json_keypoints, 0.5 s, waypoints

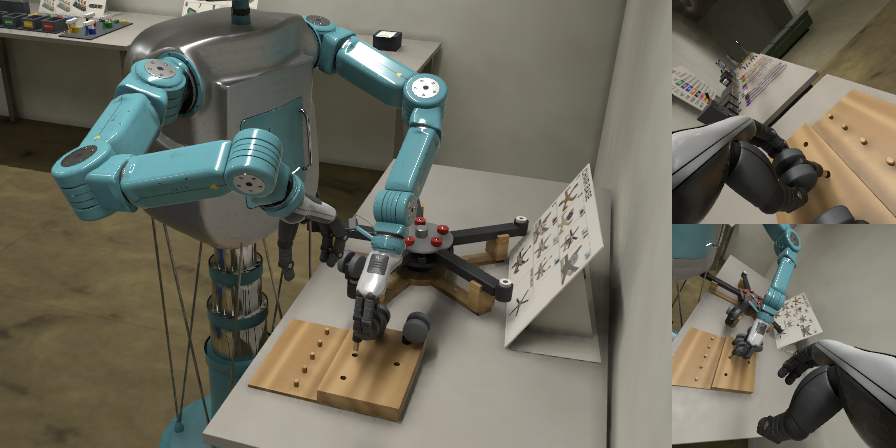R 467 -348 365, 0 0 -100, 26 97 0, 57, tips 15 11 124, 23 83 125, 7 83 125. L 430 -102 111, 0 0 -100, -28 96 0, 42, tips 16 -17 124, 24 -74 126, 7 -74 126. Base. Camera 1053 -1147 941, -50 74 -46, 82 57 2
{"right": {"points": [467.3, -347.8, 485.4, 457.1, -385.2, 365.4, 477.1, -310.7, 365.3], "thumb": [15.2, 10.5, 124.5], "index": [23.5, 82.9, 125.3], "middle": [6.9, 82.7, 125.2]}, "left": {"points": [429.0, -102.4, 231.4, 420.9, -72.7, 111.4, 438.3, -131.8, 111.4], "thumb": [15.6, -17.4, 124.3], "index": [23.8, -74.0, 125.6], "middle": [6.7, -73.8, 125.5]}, "base": [0.0, 0.0, 0.000]}

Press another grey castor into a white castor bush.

{"right": {"points": [467.2, -347.7, 485.2, 457.0, -385.2, 365.2, 477.0, -310.6, 365.1], "thumb": [15.3, 10.6, 124.5], "index": [23.4, 82.8, 125.4], "middle": [6.8, 82.7, 125.2]}, "left": {"points": [437.9, -18.6, 324.8, 429.4, 5.3, 205.1, 446.9, -38.3, 204.4], "thumb": [16.8, -38.5, 119.6], "index": [22.6, -62.5, 123.5], "middle": [6.3, -62.3, 122.4]}, "base": [-0.1, 0.0, 0.000]}
